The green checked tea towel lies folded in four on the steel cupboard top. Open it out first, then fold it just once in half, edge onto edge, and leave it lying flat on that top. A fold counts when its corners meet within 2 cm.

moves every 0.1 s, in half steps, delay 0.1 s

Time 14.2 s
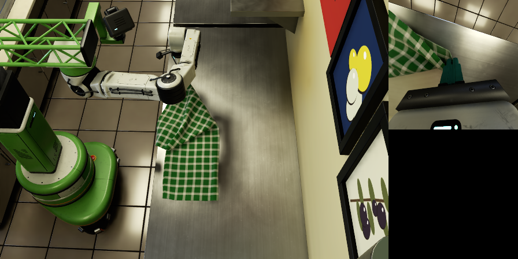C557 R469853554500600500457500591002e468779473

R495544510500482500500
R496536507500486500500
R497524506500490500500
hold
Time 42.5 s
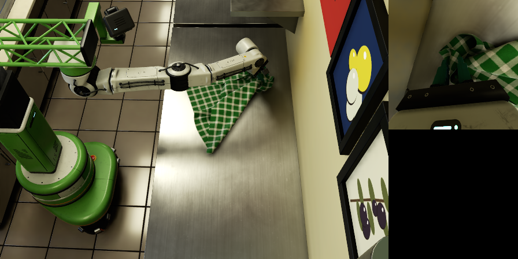C557 R567854548541591511434538435024e473792496

R458458419491482505500
R452470405490478507500
R450476396488476508500
R448476398488474508500
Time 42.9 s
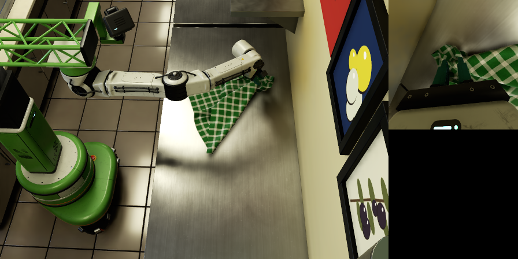C557 R558846531536593510442531424024e470784474

R447478396490474510500
R447478396490474510500
R448476395490474510500
R448476395490474510500
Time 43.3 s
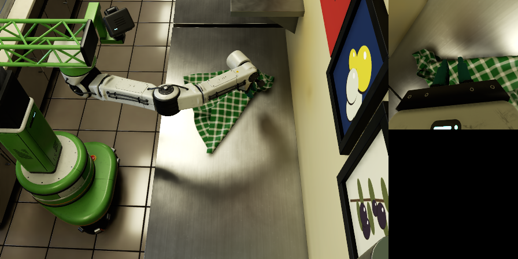C557 R547841509530595508456521413024e461779455

R448478398490474510500
R448478398491474508500
R448484398493476510500
R448494395493476510504
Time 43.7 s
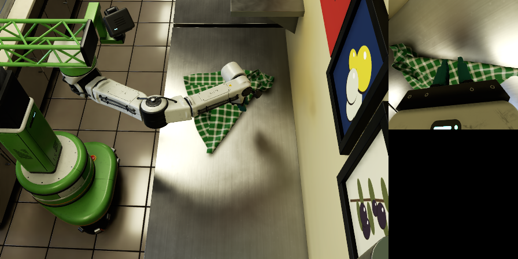C557 R537837488523597506472513405024e451776441

R447500396493474510500
R446504395493474510506
R447508396493474510500
R447508396494474508508
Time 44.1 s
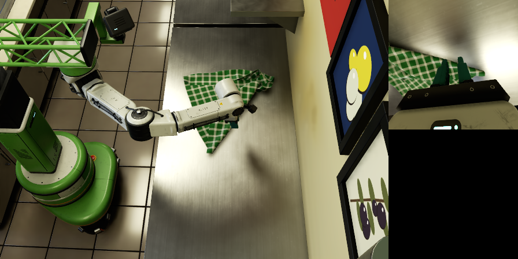C557 R526837465515599504490506401028e440776429

R446508398494474508500
R446506398495474510500
R447508399495474510500
R447508396495476510504
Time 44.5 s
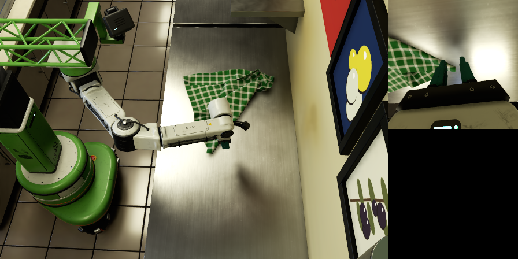C557 R515839443508600503509502400032e429778421

R448508398495476510500
R451506403495476510500
R462504424497480508500
R472502449498486504500
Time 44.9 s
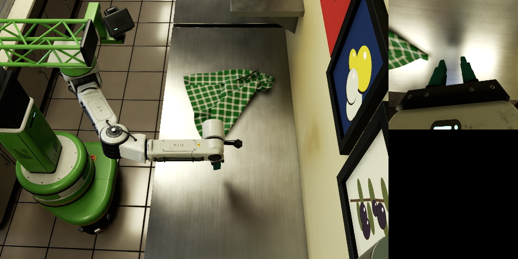C557 R505841423502600501526500403036e421778416

R484502474
R495500491499498501500
hold
hold
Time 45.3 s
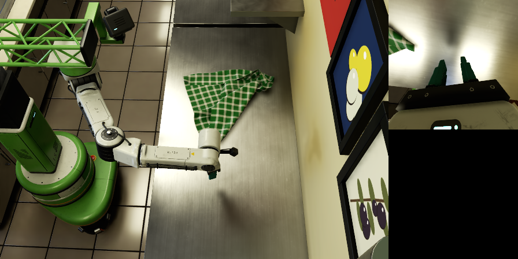C557 R502841418500600500530500405036e420779416

hold
R505494514500502497503
R513488534499506496506
R522480562499508493500
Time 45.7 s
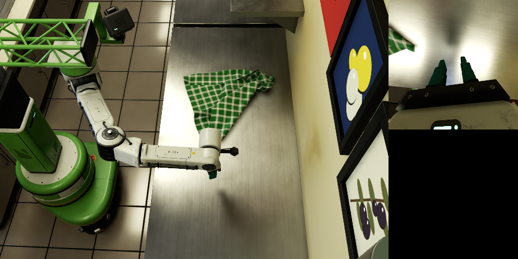C557 R503840420501600500529500404036e420778416

R530476582500510492511
R532472593502512490500
R533470597500514489508
R535468599500514489500
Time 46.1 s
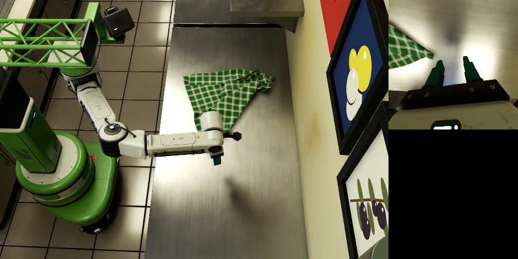C557 R509835437507600500521498402051e425774419

R535470599500512489505
R535470599502512487500
R533470597502512487504
R533470597503512489500
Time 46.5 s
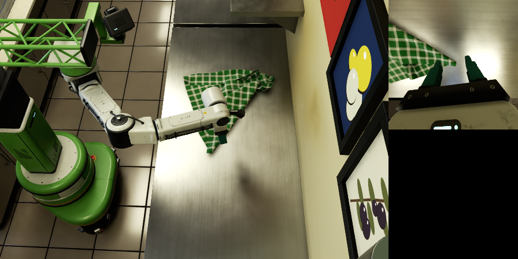C557 R516829458516599499512497401060e432769425

R535470599503512489504
R535470599503512489500
R533470597500512489505
R533470595502512490500
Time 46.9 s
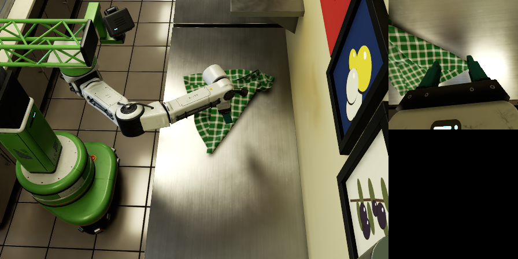C557 R523823479524597499503498400068e442764435

R531472589503512489500
R526478569503510492500
R517486547502506493500
R508494523
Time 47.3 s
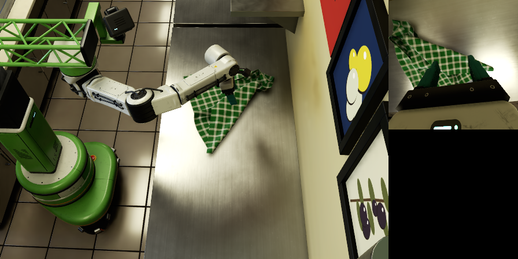C557 R529818495530595498494500400069e448761444

hold
hold
hold
R494504514501500501500
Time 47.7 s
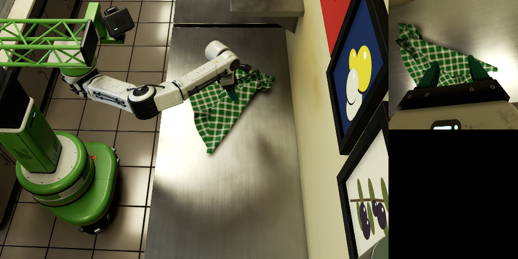C557 R529817497531595498494500400069e449761444

R485512531500500503500
R473524556500500506500
R464532572500500506500
R459536585501500507500
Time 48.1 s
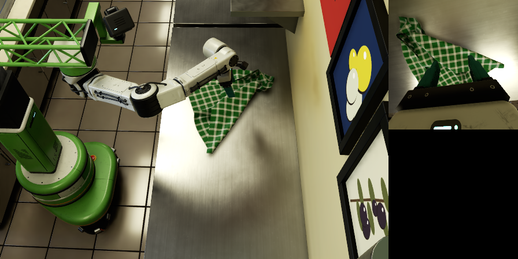C557 R524822508528596498494500400069e452761448

R457536586501500507500
R459538585500500508500
R460536581500500508500
R468526563501500507500
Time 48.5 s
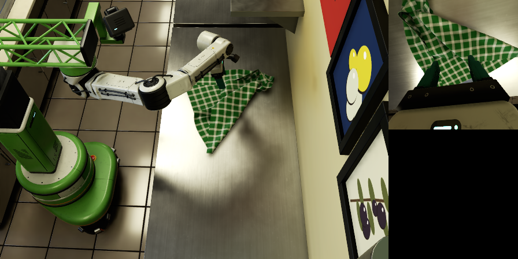C557 R516830525523597498494500400069e458763457

R477518540
R491508519
hold
R500498500
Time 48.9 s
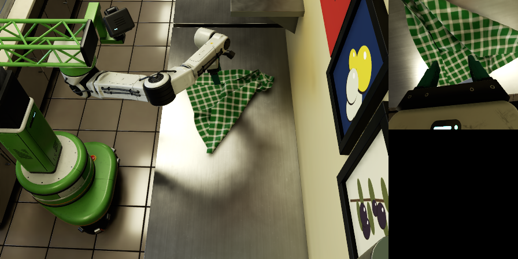C557 R513832531521598499494500400069e460764461

hold
hold
R503506503497484503500
R507516504494464505493
R511526509490442510500
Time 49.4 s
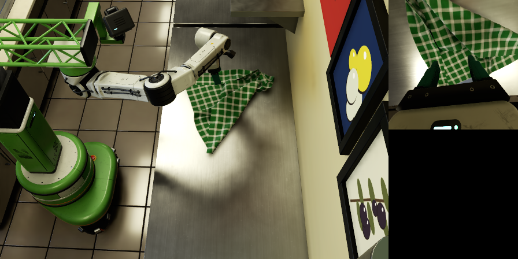C557 R513834531519598499506498400069e461766461

R514534512488424511488
R515536516488414511500
R516538515490412512484
R516538515490412512500
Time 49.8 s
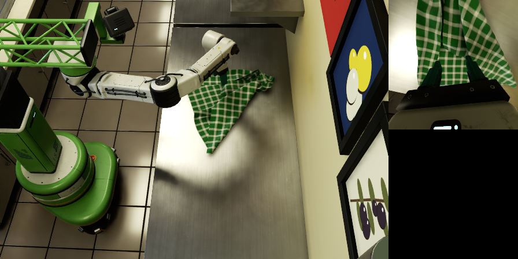C557 R517841534511599500561493421051e465774466

R515538513492414512495
R515536513497414511500
R515538513498418510500
R512540510498436507500
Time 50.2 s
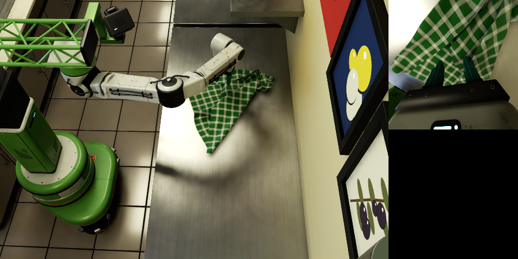C557 R520849537502600500596498472046e469782472

R507540507498458504500
R503540503500480503500
R500540500500494500497
R500534500
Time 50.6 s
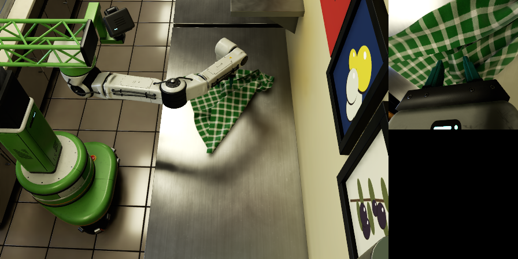C557 R521858538500600500600500491046e470788474

R500522500501502499460
R500512500500500500460
R499506499500500500465
hold
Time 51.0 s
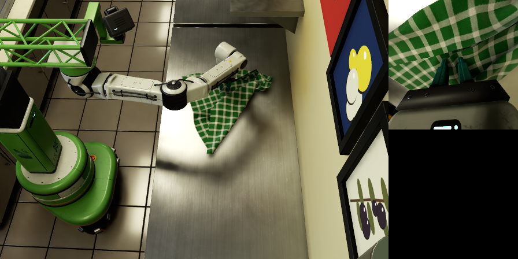C557 R521861538500600500600500491017e470790474

hold
hold
hold
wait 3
R503488497500504500500
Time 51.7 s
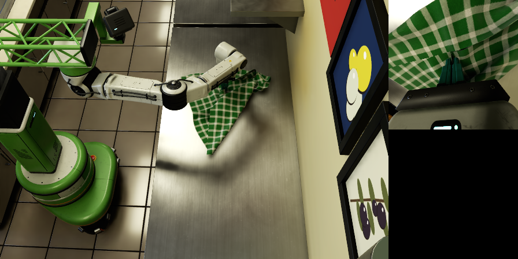C557 R521861538500600500600500491006e470790474

R506470495500508500500
R510446490500514500500
R513432488500518500500
R513438491500516500500
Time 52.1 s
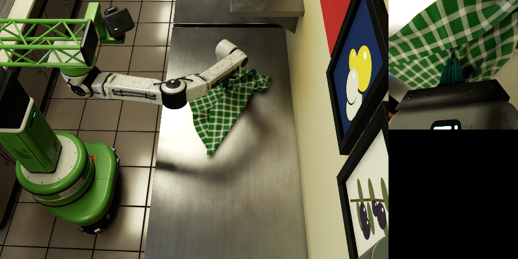C557 R523853537500600500599500483004e469785474

R510458493500510500500
R504480496
R500492497500502500500
hold
